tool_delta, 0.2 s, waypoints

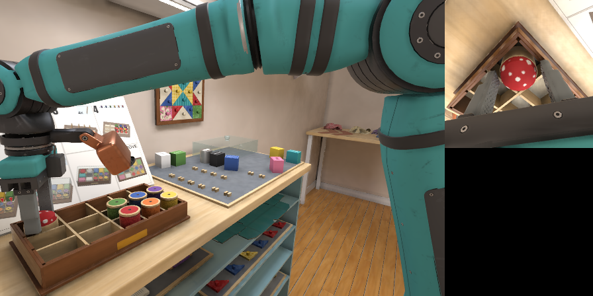R -321 230 386, 0 100 0, -34 0 94, 57. Camera 1136, 1 22 97, 100 -4 0

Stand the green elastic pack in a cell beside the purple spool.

R497502475
